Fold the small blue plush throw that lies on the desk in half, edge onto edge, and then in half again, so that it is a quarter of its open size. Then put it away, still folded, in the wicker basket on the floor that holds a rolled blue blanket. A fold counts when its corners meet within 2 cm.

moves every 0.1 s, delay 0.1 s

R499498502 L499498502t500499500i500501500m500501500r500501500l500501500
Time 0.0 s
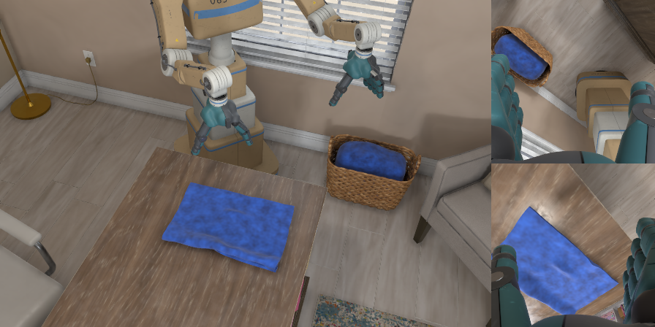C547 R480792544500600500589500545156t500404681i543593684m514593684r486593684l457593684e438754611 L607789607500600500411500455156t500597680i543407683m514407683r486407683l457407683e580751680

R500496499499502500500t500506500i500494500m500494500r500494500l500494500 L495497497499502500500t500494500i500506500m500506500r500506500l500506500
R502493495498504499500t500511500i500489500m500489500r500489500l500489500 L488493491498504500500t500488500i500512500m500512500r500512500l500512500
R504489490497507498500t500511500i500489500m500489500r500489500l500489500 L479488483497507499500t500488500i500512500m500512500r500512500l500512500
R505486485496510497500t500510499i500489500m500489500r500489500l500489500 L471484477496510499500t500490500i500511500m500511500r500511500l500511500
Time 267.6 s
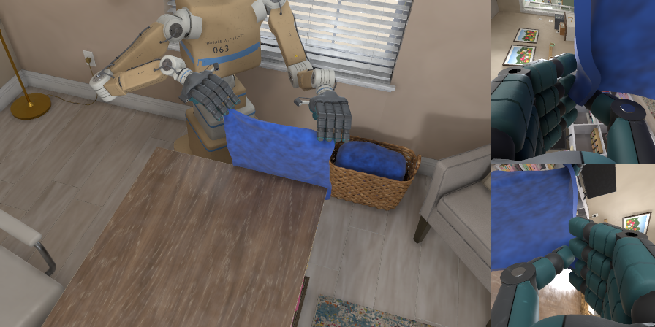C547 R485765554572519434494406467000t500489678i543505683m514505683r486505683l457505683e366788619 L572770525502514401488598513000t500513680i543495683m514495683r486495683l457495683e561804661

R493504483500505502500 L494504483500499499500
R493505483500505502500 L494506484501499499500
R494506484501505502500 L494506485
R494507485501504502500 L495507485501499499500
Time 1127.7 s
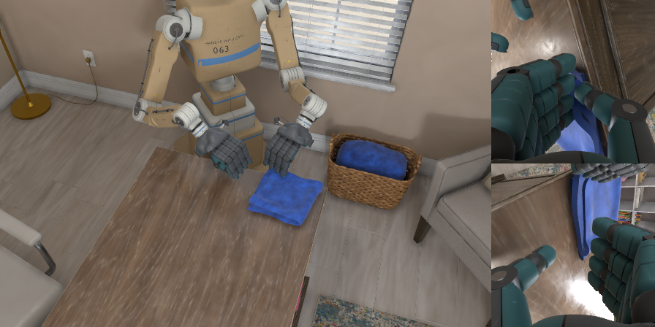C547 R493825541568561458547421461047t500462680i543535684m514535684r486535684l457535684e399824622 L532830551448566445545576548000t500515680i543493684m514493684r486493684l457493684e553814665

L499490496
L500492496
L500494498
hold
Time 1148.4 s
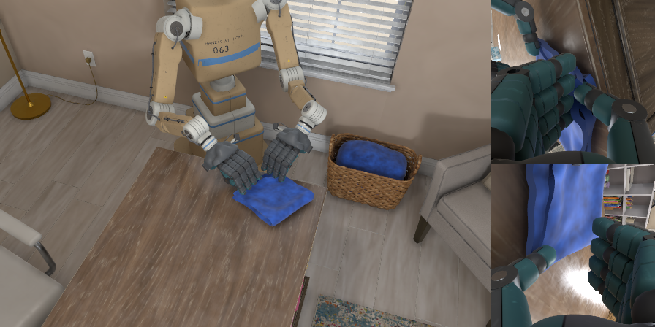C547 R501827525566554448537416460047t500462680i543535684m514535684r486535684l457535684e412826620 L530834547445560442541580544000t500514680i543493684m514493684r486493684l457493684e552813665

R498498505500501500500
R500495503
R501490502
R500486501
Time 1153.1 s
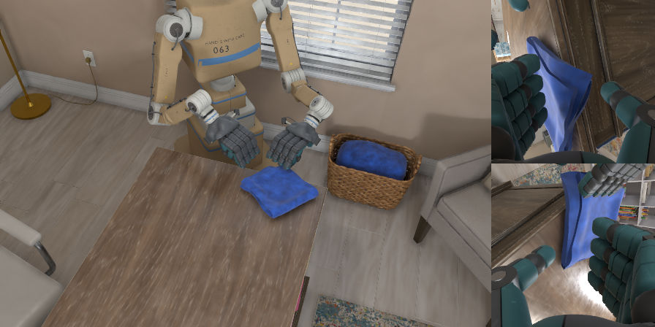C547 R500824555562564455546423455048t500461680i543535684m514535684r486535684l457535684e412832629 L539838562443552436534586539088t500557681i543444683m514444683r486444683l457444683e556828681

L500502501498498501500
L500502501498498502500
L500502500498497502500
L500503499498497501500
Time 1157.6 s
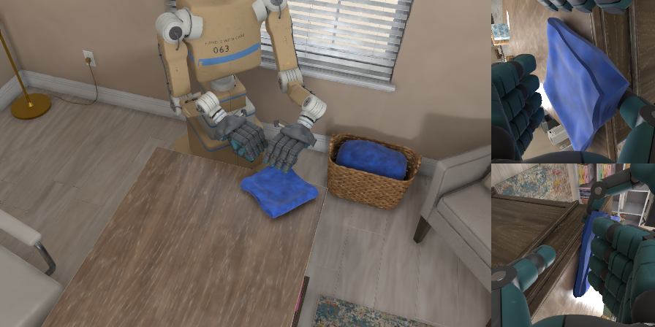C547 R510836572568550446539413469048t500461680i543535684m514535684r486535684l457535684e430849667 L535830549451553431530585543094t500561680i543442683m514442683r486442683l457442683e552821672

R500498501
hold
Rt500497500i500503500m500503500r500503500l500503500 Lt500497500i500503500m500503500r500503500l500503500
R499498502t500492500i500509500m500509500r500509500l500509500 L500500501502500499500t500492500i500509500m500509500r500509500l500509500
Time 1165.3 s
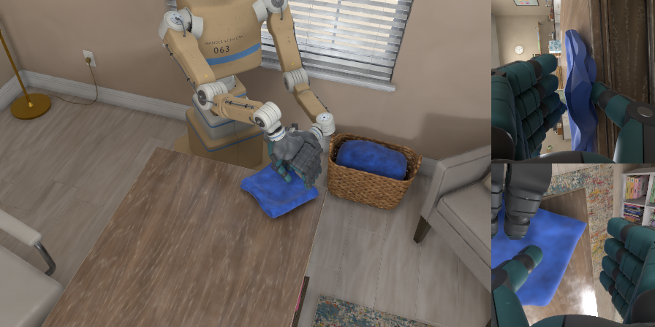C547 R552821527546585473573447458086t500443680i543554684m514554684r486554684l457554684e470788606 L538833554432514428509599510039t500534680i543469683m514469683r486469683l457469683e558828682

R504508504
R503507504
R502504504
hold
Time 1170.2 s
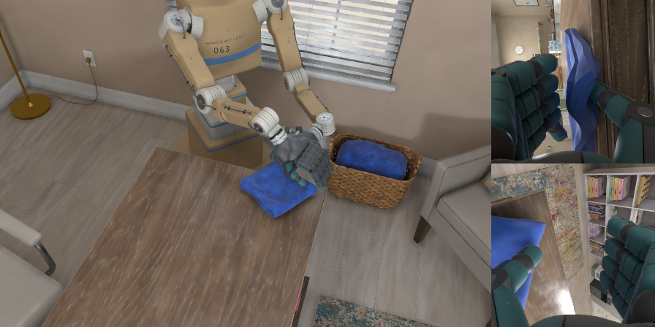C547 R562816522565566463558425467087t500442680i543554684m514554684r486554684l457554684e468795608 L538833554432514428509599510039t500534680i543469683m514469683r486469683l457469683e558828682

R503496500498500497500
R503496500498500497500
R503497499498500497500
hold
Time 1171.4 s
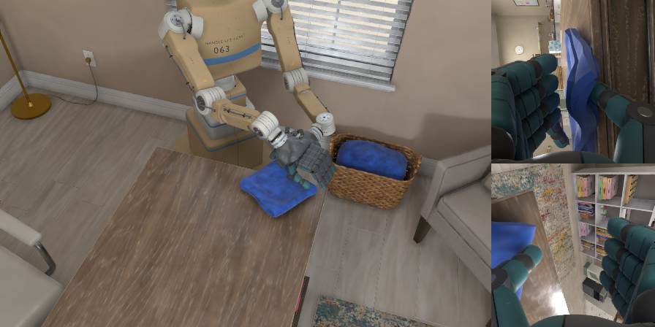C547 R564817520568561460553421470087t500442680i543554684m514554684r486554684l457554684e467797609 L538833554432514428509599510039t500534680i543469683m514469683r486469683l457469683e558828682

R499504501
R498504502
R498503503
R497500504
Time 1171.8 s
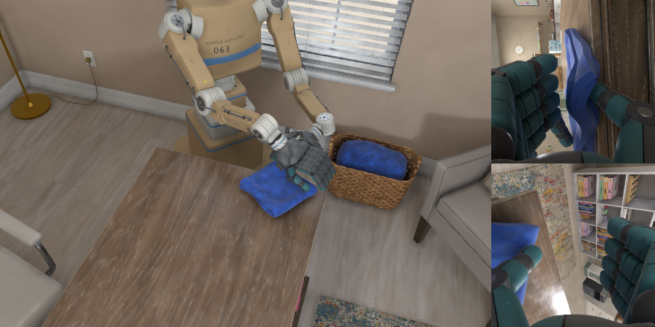C547 R564819520568561460553421470087t500442680i543554684m514554684r486554684l457554684e467798609 L538833554432514428509599510039t500534680i543469683m514469683r486469683l457469683e558828682

R497499505
R497499505
R498499505
R497499505
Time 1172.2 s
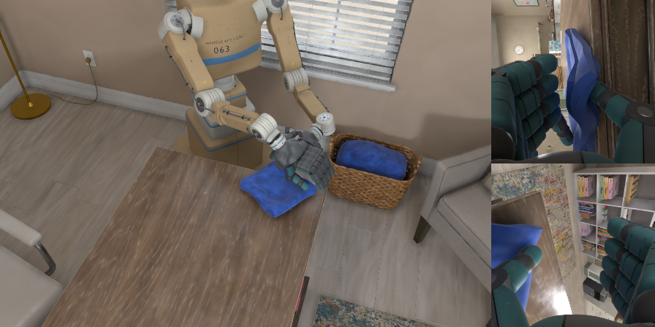C547 R563820522568561460553421470086t500442681i543554684m514554684r486554684l457554684e466800610 L538833554432514428509599510039t500534680i543469683m514469683r486469683l457469683e558828682

R497499505
R497499505
R498499505
R498499505
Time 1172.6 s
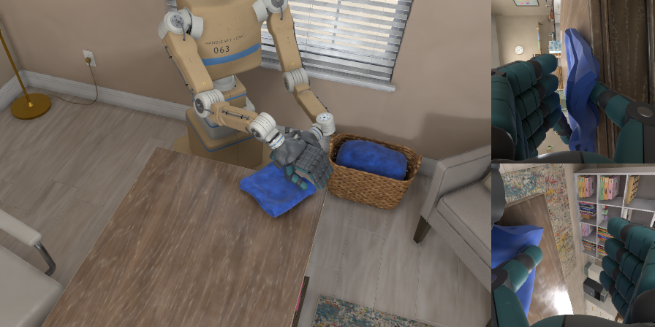C547 R562820523568561460553421470086t500442681i543554684m514554684r486554684l457554684e465802611 L538833554432514428509599510039t500534680i543469683m514469683r486469683l457469683e558827682

hold
hold
hold
R498499502501501501500
R498500503502503503500t500499499
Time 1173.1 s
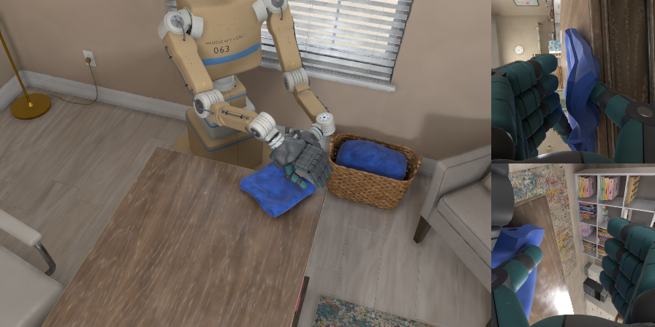C547 R562820524568561460553421470086t500443681i543554684m514554684r486554684l457554684e465803611 L538833554432514428509599510039t500534680i543469683m514469683r486469683l457469683e558827682

R498500503503503504500
R498500503503503504500
R498500503502503504500
R499501504502503504500t500498500
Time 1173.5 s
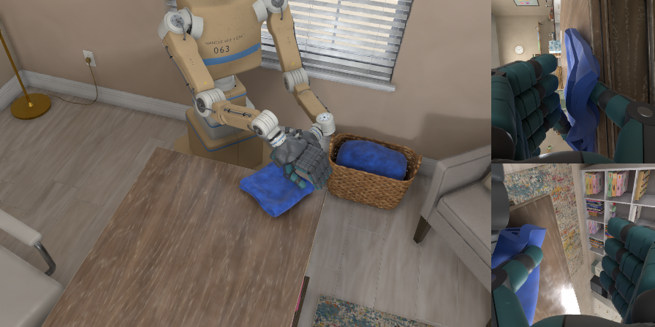C547 R561821524563566460556425464085t500443680i543554684m514554684r486554684l457554684e468801611 L538833554432514428509599510039t500534680i543469683m514469683r486469683l457469683e558828682

R499501504502503504500
R498501504502502503500
R498501504503502502500t500497500
R498501504503503502500
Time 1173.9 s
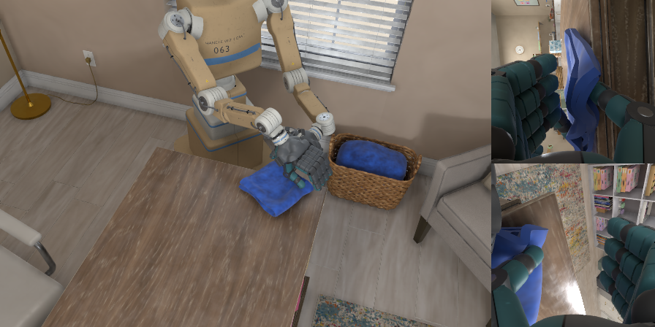C547 R561822524559570460559429461084t500444680i543554684m514554684r486554684l457554684e469798611 L538833555432513428509599510039t500534680i543469683m514469683r486469683l457469683e558828682

R499501504502503503500t500495501 Ll500500501
R499502505502503503500
R499502505
R499503504t500494500
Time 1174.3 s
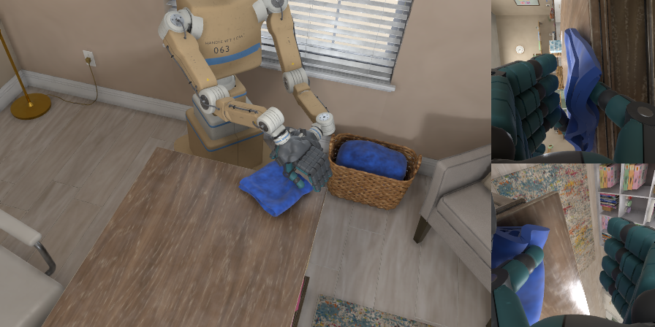C547 R561823524555573460561432458085t500444681i543554684m514554684r486554684l457554684e471797611 L538833555432513428509599510039t500534680i543469683m514469683r486469683l457469683e558828682

R500502504
R500502504
Rt500496499
Ll500498501
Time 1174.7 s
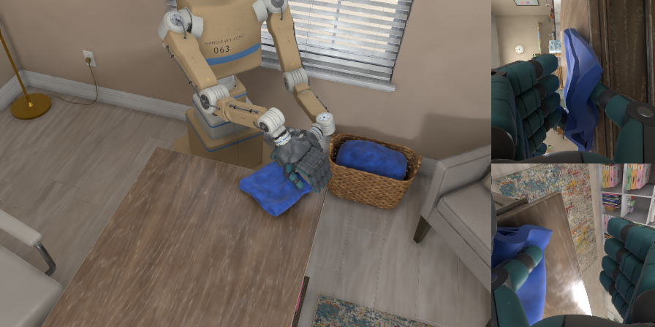C547 R561824524555574460561433458087t500442681i543554684m514554684r486554684l457554684e471796611 L538834555432514428509599510038t500534680i543470683m514470683r486470683l457470683e558828682

Ll500498502
hold
R499501504501501499500
R499500505500497498500 Ll500497502
R499500506500493498500
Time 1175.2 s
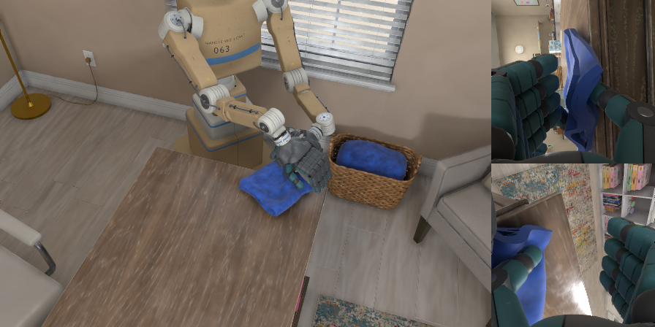C547 R561824525556574462562432460087t500442681i543554684m514554684r486554684l457554684e470796610 L538834555432514428509599510039t500534680i543470683m514470683r486470683l457470683e558828682

R498500506499492498500
R499499506499491497500t500497499
R499500505499490497500
R499499505499490497500
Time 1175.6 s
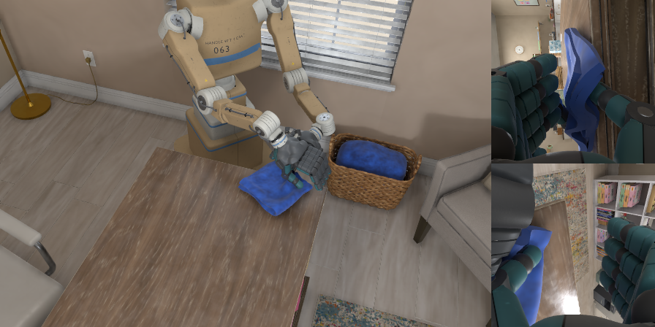C547 R561824526563571470565430470088t500441680i543554684m514554684r486554684l457554684e468797609 L538833554432514428509599510039t500534680i543469684m514469683r486469683l457469684e558828682

R499499504499490497500t500498500 Ll500499500
R499499504500491497500 Ll500500501
R499498503500494498500t500499500 Ll500501500
hold
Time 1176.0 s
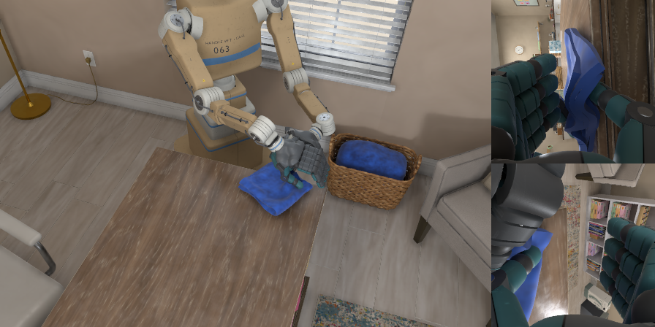C547 R561824527569569477566428479088t500441680i543554684m514554684r486554684l457554684e466795607 L538833554432514428509599510040t500534680i543468683m514468683r486468683l457468683e558827682

R499499502
Rt500500501
Lt500498500i500503500m500503500r500503500l500503500
L500499502t500492500i500508500m500508500r500508500l500508500
L500500502t500489500i500512500m500512500r500512500l500512500
L500502502t500489500i500512500m500512500r500512500l500512500
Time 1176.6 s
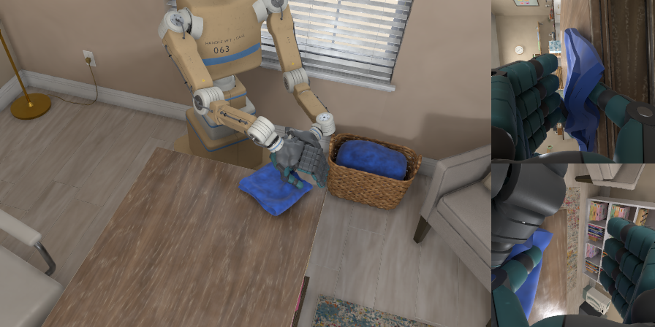C547 R561824527569569478566428479087t500442680i543554684m514554684r486554684l457554684e466795607 L538834554432514428509599510032t500531680i543473683m514473683r486473683l457473683e558828682

L499502502i500502500m500502500r500502500l500502500
L499501502t500496499i500501500m500501500r500501500l500501500
Rt500499500 L499501501t500490497i500504499m500504499r500504499l500504499
L500501501t500484494i500508498m500508498r500508498l500508498
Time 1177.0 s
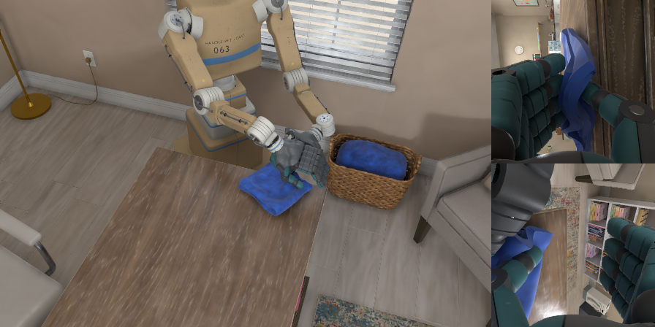C547 R561824527569569478566428479087t500442681i543554684m514554684r486554684l457554684e466795607 L538835554432514428509599510018t500523680i543479683m514479683r486479683l457479683e558828682

Rt500499500 L500501502i500508498m500508498r500508498l500508498
Rt500499500 L500501502t500487495i500507498m500507498r500507498l500507498
Rt500499500 L500501502
Rt500500499 L499500502t500488495
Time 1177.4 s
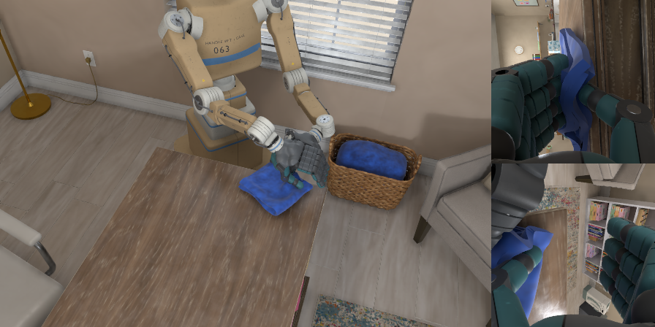C547 R561824527569569478566428479087t500442681i543554684m514554684r486554684l457554684e466795607 L539837554432514428509599510007t500517678i543485682m514484682r486484682l457485682e558828682

Rt500500499
Rt500499500 L499499501
Rt500499500 Lt500489496
hold
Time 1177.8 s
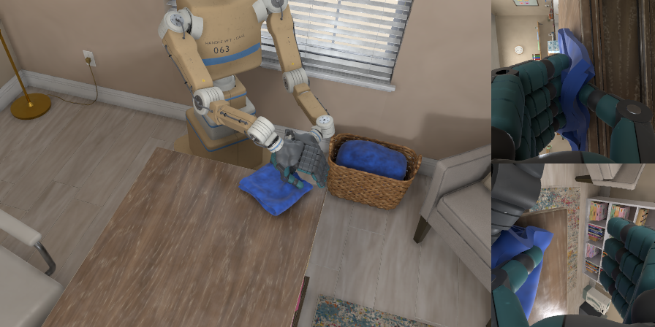C547 R561824527569569478566428479086t500443680i543554684m514554684r486554684l457554684e465795607 L538837554432514428509599510007t500517678i543485682m514485682r486485682l457485682e558828682

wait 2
R499499502t500499501
R499500502
R499501502
R499502502
Rt500498500
hold
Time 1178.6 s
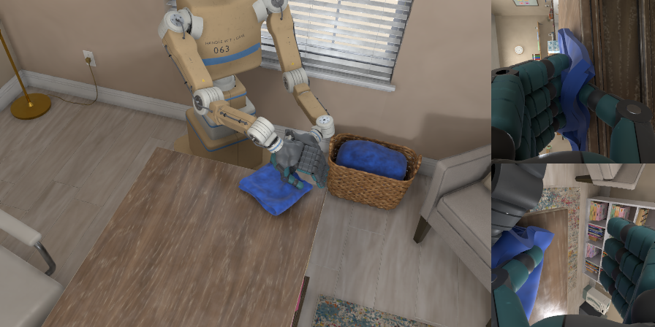C547 R561825528569569477566428479085t500443681i543554684m514554684r486554684l457554684e465796607 L538837554432514428509599510007t500517678i543485682m514485682r486485682l457485682e558828682

R500500502
Rt500497500
hold
Rt500496500 L499498502
L499498503t500490496
L498498504
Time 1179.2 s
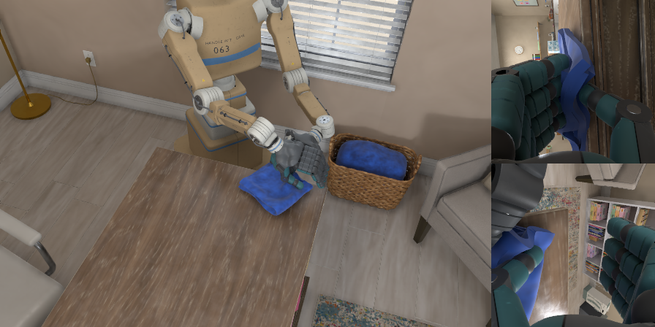C547 R561825528569569478566428479085t500443681i543554684m514554684r486554684l457554684e466795607 L538837555432514428509599510007t500517678i543485682m514485682r486485682l457485682e558828682

L497498504
L497498504
Rt500496500
L498498504
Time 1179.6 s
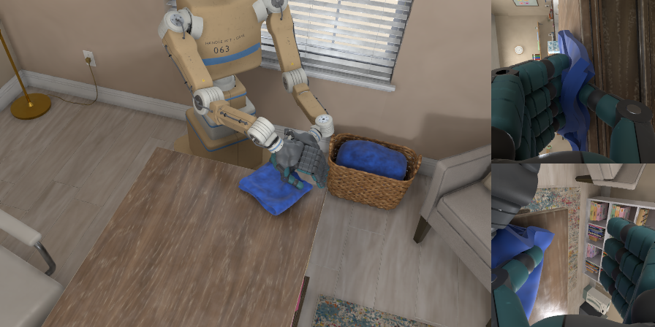C547 R561825528569569478566428479086t500443681i543554684m514554684r486554684l457554684e466795607 L538837556432514428509599510007t500517678i543485682m514485682r486485682l457485682e557829683

Rt500495499 L497498504
hold
L499498502
hold
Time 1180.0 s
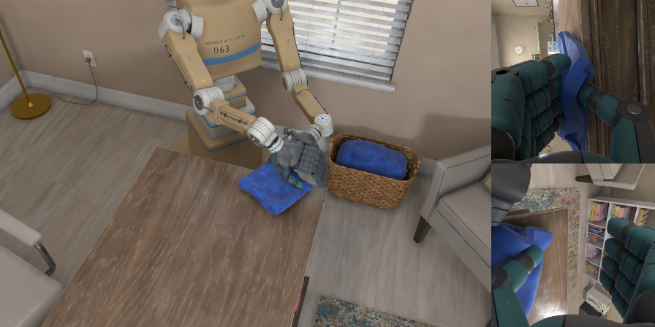C547 R561825527569569477566428479086t500442680i543554684m514554684r486554684l457554684e466795607 L537837556432514428509599510007t500517678i543485682m514485682r486485682l457485682e557830684

Rt500496500
hold
Lt500492497i500503499m500503499r500503499l500503499
Lt500495499i500502500m500502500r500502500l500502500
Lt500496499
Rt500496501 Lt500497500i500502500m500502500r500502500l500502500
L499497502t500498500
L498497503t500499500i500501500m500501500r500501500l500501500
L497498503t500499500
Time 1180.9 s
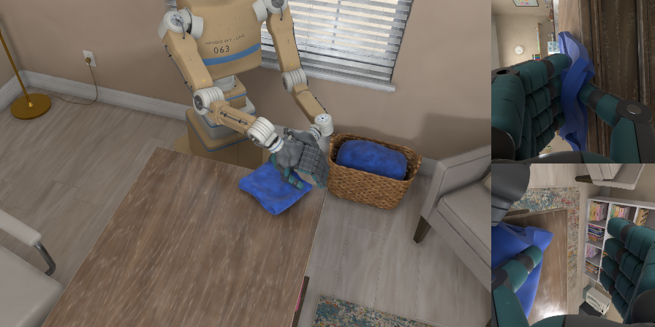C547 R561825528569569477566428479087t500442681i543554684m514554684r486554684l457554684e466796607 L537837557432514428509599510009t500519679i543484683m514484683r486484684l457484683e557830684

L497498503
L497498504t500500501
hold
L497499504
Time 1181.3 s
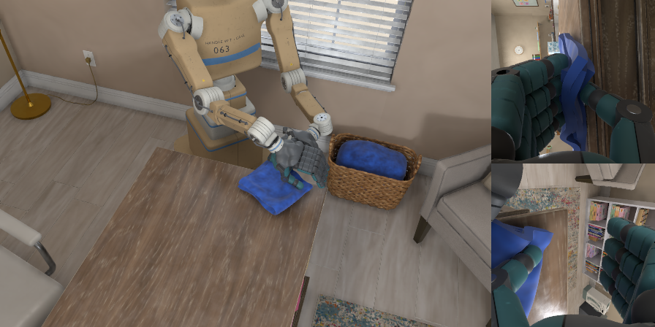C547 R561825528569569478566428479087t500442681i543554684m514554684r486554684l457554684e466795607 L536837558432514428509599510011t500520680i543484684m514484684r486484684l457484684e556831685

L497498505t500499500
Rt500497500
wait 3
R499502502
R499503502
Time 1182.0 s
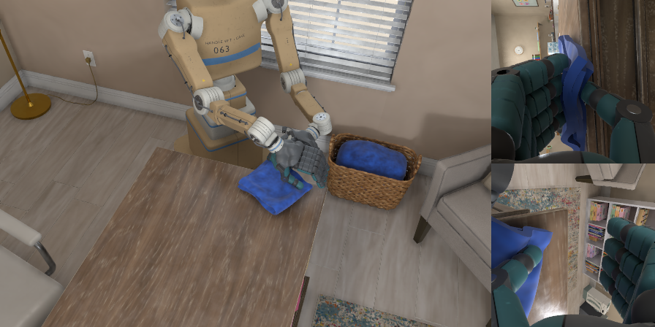C547 R561825528569569478566428479087t500442681i543554684m514554684r486554684l457554684e466796607 L536837558432514428509599510011t500521681i543484684m514484684r486484684l457484684e556831686

L498498503
Rt500497499
L497498504
L497498504
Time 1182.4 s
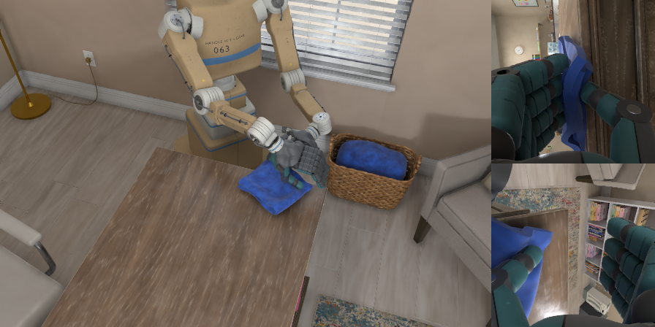C547 R561825528568569478566428479086t500443680i543554684m514554684r486554684l457554684e466796607 L536837559432514428509599510011t500521681i543484684m514484684r486484684l457484684e555832686

L497498504
Rt500496500 L497498504
L497498504
L498498504
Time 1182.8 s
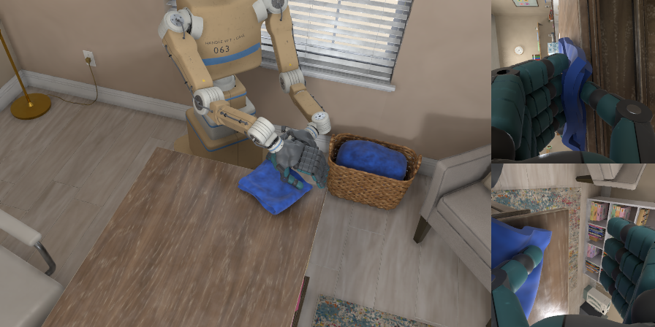C547 R561825528568569478566428479086t500443680i543554684m514554684r486554684l457554684e466796607 L535837560432514428509599510011t500521681i543484684m514484684r486484684l457484684e554833687

Rt500496501
hold
R499501501
hold
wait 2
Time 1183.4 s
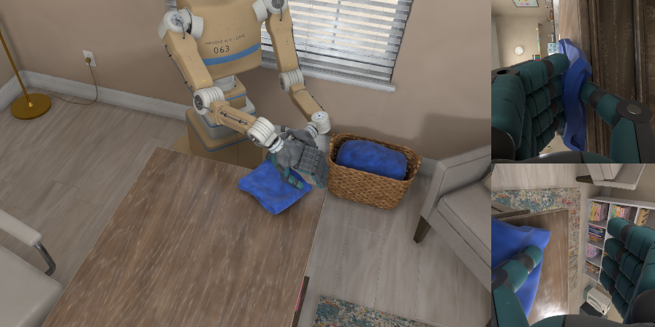C547 R561825528568569478566428479087t500442680i543554684m514554684r486554684l457554684e466795607 L535837560432514428509599510011t500521681i543484684m514484684r486484684l457484684e554833687

R499490501
R496479501
R487470504499500498500 L499498502
R476469508498501497500t500501500
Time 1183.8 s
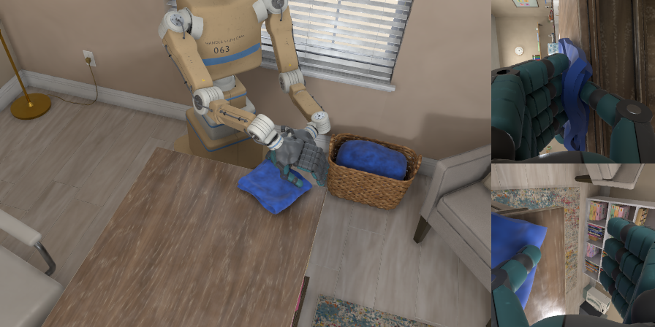C547 R559818528569569477565427479089t500440681i543554684m514554684r486554684l457554684e464796606 L535837560432514428509599510011t500521681i543484684m514484684r486484684l457484684e554833688

R465477511498502496500
R459487512499502495500t500502500
R458493513499502494500t500502500
R458493514499502494500
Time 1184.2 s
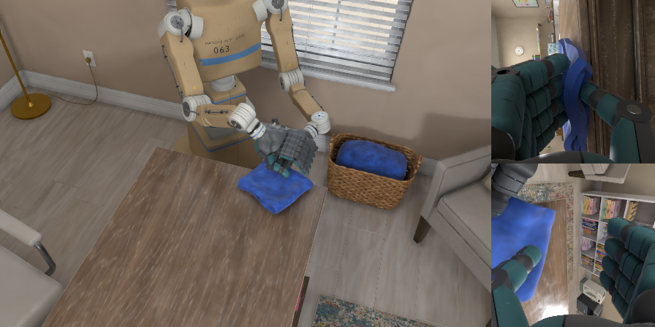C547 R542811533573563472559422479088t500441681i543554684m514554684r486554684l457554684e449809608 L534837560432514428509599510011t500521681i543484684m514484684r486484684l457484684e554833688

R458493515499501495500
R459494517498501495500
R464499523498502493500
R469503530498502492500
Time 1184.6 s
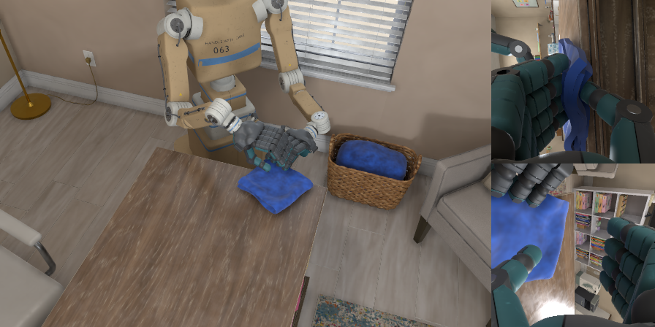C547 R525809541577555468551417480087t500441681i543554684m514554684r486554684l457554684e430819613 L534837560432514428509599510011t500521681i543484684m514484684r486484684l457484684e554833688

R474507536497501492500
R477509539496501491500
R479510539496501491500
R479510539496501491500
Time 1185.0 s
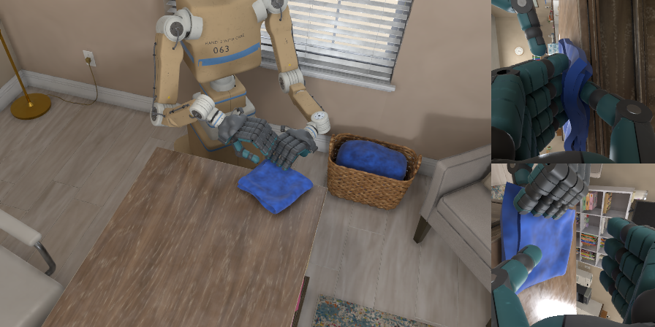C547 R514813556582543463540410483087t500441681i543554684m514554684r486554684l457554684e413832628 L534837560432514428509599510011t500521681i543484684m514484684r486484684l457484684e554833687

R479510539497501491500
R480511539497501490500
R482515537495501489500
R485520533494501488500
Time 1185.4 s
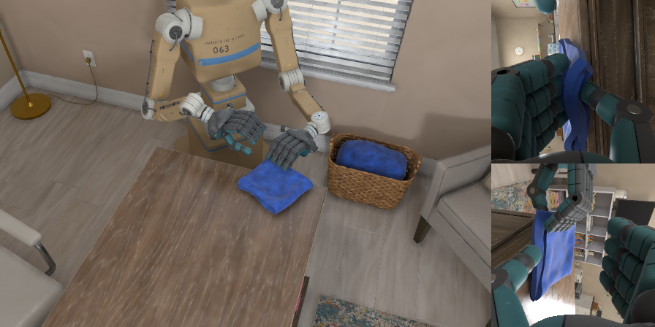C547 R505818573587528458526404489087t500442681i543554684m514554684r486554684l457554684e400841652 L534837560432514428509599510011t500521681i543484684m514484684r486484684l457484684e555833687

R491526523494501487500
R497530514494501486500
R500530508494501487500
R500527506495501488500
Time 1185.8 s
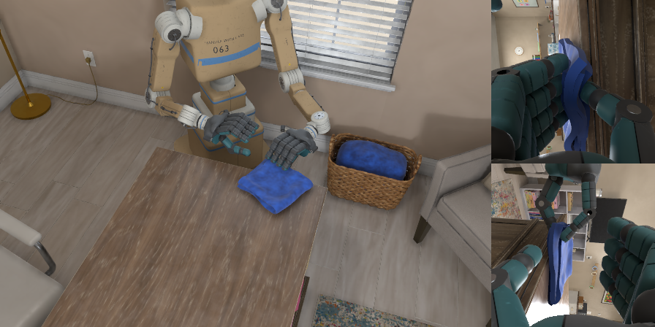C547 R503830580589506455506400498087t500442681i543554684m514554684r486554684l457554684e402847677 L534837560432514428509599510011t500521681i543484684m514484684r486484684l457484684e555833687

R500521505496500491500
R500514503497500494500
R501509503498500496500 L500498502
R501509503498500497500
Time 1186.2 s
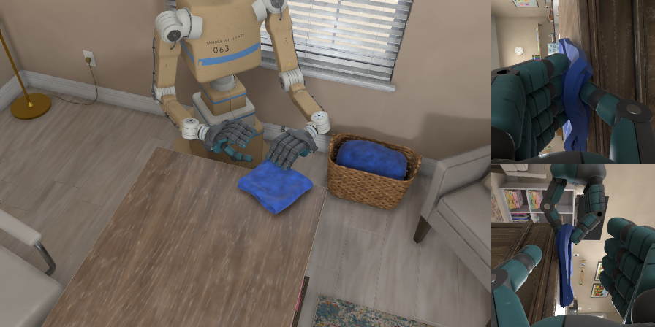C547 R503838581588494454495400503087t500442681i543554684m514554684r486554684l457554684e406848684 L534837560432514428509599510011t500521681i543484684m514484684r486484684l457484684e554833687

R500509503498500496500
R500508503498501496500
R500504502
hold
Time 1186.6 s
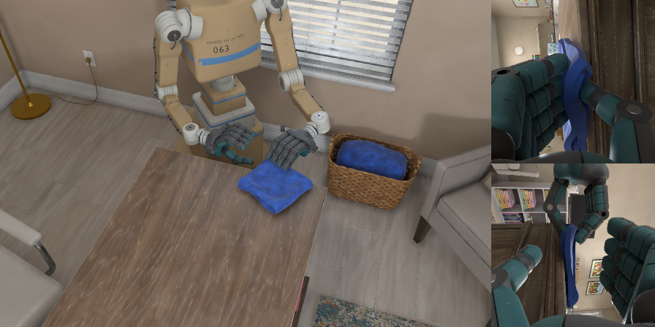C547 R503842581588489453490401505087t500442681i543554684m514554684r486554684l457554684e408848686 L534837560432514428509599510011t500521681i543484684m514484684r486484684l457484684e554833687

hold
hold
hold
R502498501
hold
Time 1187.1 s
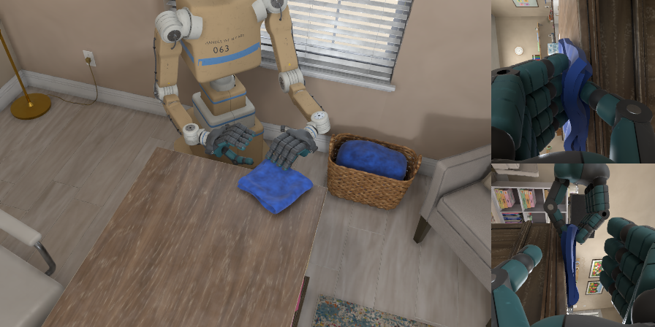C547 R503842581588489453490401505087t500442681i543554684m514554684r486554684l457554684e408848686 L534837560432514428509599510011t500521681i543484684m514484684r486484684l457484684e554833687

hold
R500499501
hold
Lt500497499
L500499502t500492497i500504499m500504499r500504499l500504499
L500501502t500486494i500506498m500506498r500506498l500506498
